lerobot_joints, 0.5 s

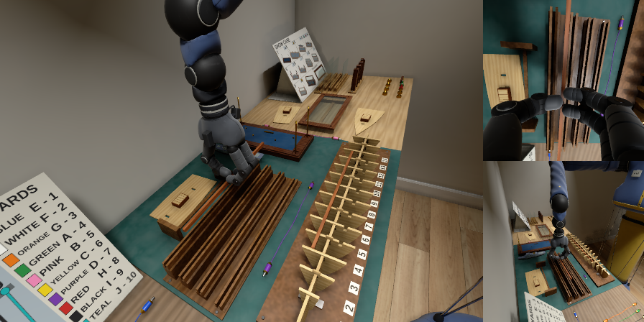R joints 88 20 -116 85 -63 3 -13, 793 -66 123, -5 1 -100, -98 20 5, 0, tips 0 -13 159, 15 9 160, -15 9 160. Torso joints 873. Base. Camera 571 337 509, 34 -73 -59, -93 -34 -12
{"j1.pos": 87.5, "j2.pos": 19.8, "j3.pos": -116.3, "j4.pos": 84.7, "j5.pos": -63.3, "j6.pos": 2.6, "j7.pos": -13.0, "grip.pos": 0, "thumb_x.pos": 0.0, "thumb_y.pos": -12.7, "thumb_z.pos": 158.6, "index_x.pos": 15.2, "index_y.pos": 8.7, "index_z.pos": 160.1, "middle_x.pos": -15.2, "middle_y.pos": 8.8, "middle_z.pos": 159.9, "t1.pos": 873.4, "forward.pos": 0.0, "left.pos": 0.0, "turn_left.pos": 0.0}

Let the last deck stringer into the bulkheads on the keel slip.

{"j1.pos": 87.2, "j2.pos": 27.0, "j3.pos": -116.9, "j4.pos": 106.6, "j5.pos": -63.5, "j6.pos": -8.4, "j7.pos": -0.6, "grip.pos": 0, "thumb_x.pos": 0.0, "thumb_y.pos": -7.9, "thumb_z.pos": 155.3, "index_x.pos": 15.2, "index_y.pos": 4.8, "index_z.pos": 157.8, "middle_x.pos": -15.2, "middle_y.pos": 4.9, "middle_z.pos": 157.6, "t1.pos": 871.2, "forward.pos": 0.0, "left.pos": 0.0, "turn_left.pos": 0.0}
